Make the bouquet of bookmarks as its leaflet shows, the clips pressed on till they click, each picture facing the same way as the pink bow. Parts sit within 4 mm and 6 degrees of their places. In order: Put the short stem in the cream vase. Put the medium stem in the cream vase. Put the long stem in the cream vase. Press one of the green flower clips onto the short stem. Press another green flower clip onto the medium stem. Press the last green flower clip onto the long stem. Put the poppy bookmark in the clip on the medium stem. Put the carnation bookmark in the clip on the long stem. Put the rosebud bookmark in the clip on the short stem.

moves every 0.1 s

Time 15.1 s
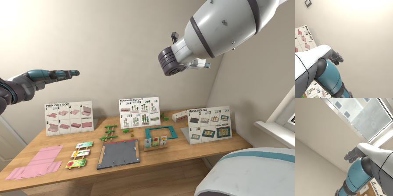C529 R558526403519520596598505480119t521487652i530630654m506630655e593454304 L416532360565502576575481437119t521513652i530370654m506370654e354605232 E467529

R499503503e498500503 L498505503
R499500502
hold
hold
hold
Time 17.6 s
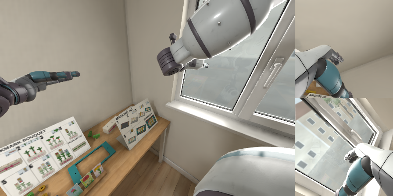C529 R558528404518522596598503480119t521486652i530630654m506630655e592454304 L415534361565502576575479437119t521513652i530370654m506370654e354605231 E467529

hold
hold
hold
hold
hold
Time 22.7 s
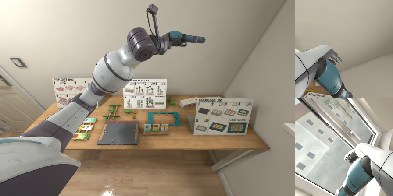C542 R671523290587522544544503410119t521486652i530630654m506630655e613450202 L549530377600502495496480402085t521514652i522371653m508446593e409601346 E519542

L499513502498504493500t500497501i500510502
L497526504497507486500t500494501i500514502
L493535505496508482500t500491501i500515501
L489532503496508481500t500490500i500511500
L485532500495507481500t500490500i500510500
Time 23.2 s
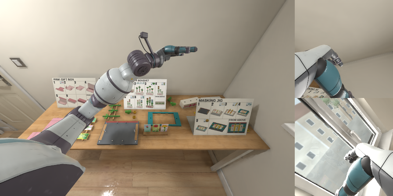C542 R671523290587522544544503410119t521486652i530630654m506630655e613450202 L548539377598483486482477404069t522506653i522387654m508446593e404617333 E519542

L482532498495507481500t500490500i500510500
L479532495495506481500t500489500i500511500
L476530494495506480500t500489500i500511500
L473529492495506480500t500489500i500511500
L471528492494506480500t500489500i501511500
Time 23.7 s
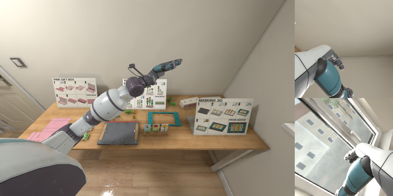C542 R671523290587522544544503410119t521486652i530630654m506630655e613450202 L535554375582447478462478410042t522488653i522405654m508446593e391629315 E519542

L469526491493505481500t500489500i501511500
L468524491493505481500t500490500i501509500e468490482
L467522490493505481500t500490500i500504500e474491483
L467521490493504481500t500490500i500503500e479495483
L467519491493504481500t500499500i500503500e484500482
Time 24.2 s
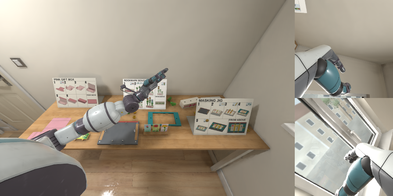C542 R671523290587522544544503410119t521486652i530630654m506630655e613450202 L517565370558421481448482416020t522472653i523416655m508446593e376625304 E519542

L467519493492504481500t501489498i502515497m500500497e488504482
L467516494492504481500t500499500i500501500m500499500
L467516495491503482500t499497501i499496501
L467514497491503482500t500492499i500504499m500500499
L468514498491503481500t500499500i500497500m500500501
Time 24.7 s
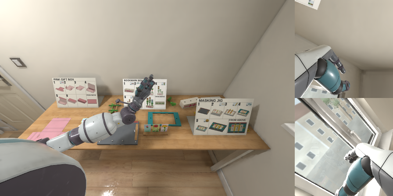C542 R671523290587522544544503410119t521486652i530630654m506630655e613450202 L498573368529405493439487422012t521465653i523421654m508445592e370627294 E519542

L469514500491502481500t500501500
L470514502490502481500m500500501
L471513504490502481500i499498501
L472513504490502482500
L472514506490502482500
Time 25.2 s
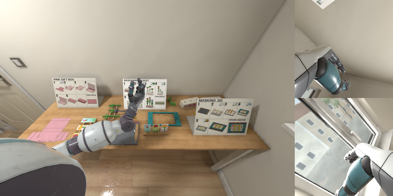C542 R671523290587522544544503410119t521486652i530630654m506630655e613450202 L481580370498401510433494426014t521466653i523418655m508446593e370633285 E519542

L473514507490501481500
L474515508490501481500
L475515509490501481500
L476516510491502481500
L477516511491502481500
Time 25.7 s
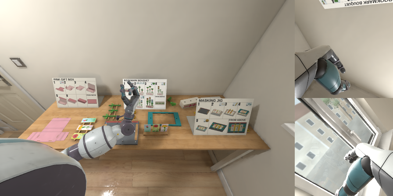C542 R671523290587522544544503410119t521486652i530630654m506630655e613450202 L466589375467410527431503428014t521466653i523418655m508446593e373639277 E519542

L478517512490501482500
L479518512490501482500
L480519512491501481500
L481519513491501481500
L482520513491501481500e510509493
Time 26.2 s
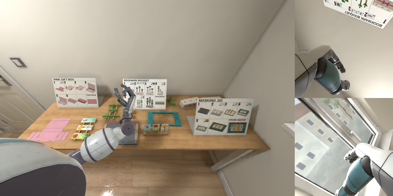C542 R671523290587522544544503410119t521486652i530630654m506630655e613450202 L454599382441431542432514428014t521466653i523418655m508446593e379644272 E519542

L483520513492501481500
L484520514492501481500
L484521515492501481500
L485522514492500481500
L485522514492500481500
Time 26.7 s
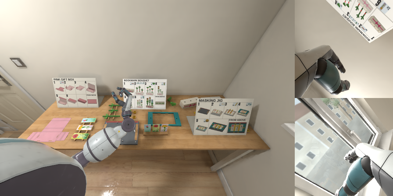C542 R671523290587522544544503410119t521486652i530630654m506630655e613450202 L444611390423461550438526426014t521466653i523418655m508446593e385649269 E519542

L486523514492500481500
L487523515492500481500
L487524515493499481500e512507500
L488524515493499481500
L487524515493499481500
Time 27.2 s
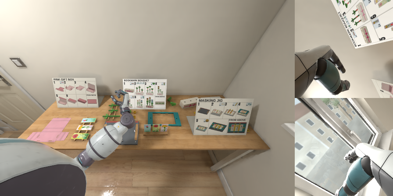C542 R671523290587522544544503410119t521486652i530630654m506630655e613450202 L437624397415492552448534421014t521466653i523418655m508446593e392653267 E519542

L487525515492498481500
L487525514492497482500
L488525514492497482500
L487525513492496482500
L486525513492496482500e512503506
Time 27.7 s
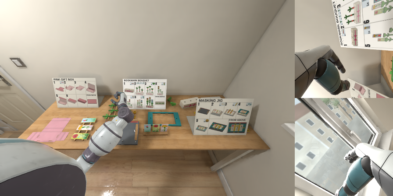C542 R670523290587522544544503410119t521486652i530630654m506630655e613450202 L430640406417531546466537413014t521466653i523418655m508446593e400657268 E519542

L486525512492496482500e510502507
L486524512491495482500e512502509
L486524511490494483500
L486522510490494483500
L487522508490494483500
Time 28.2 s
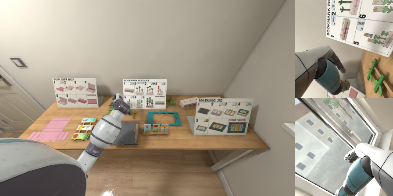C542 R671523290587522544544503410119t521486652i530630654m506630655e613450202 L423655411427562530486529405014t521466653i523418655m508446593e407658273 E519542

L487520507490494484500
L487518506490494484500
L488519505490495484500
L491523504491495486500
L494526502493496490500
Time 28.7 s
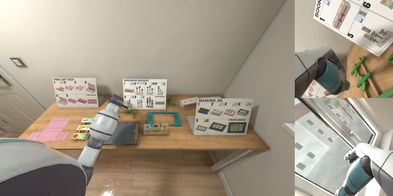C542 R671523290587522544544503410119t521486652i530630654m506630655e613450202 L418667414446584510502513401014t521466653i523418655m508446593e413658279 E519542

L497518501496498494500
L499507500
hold
hold
hold
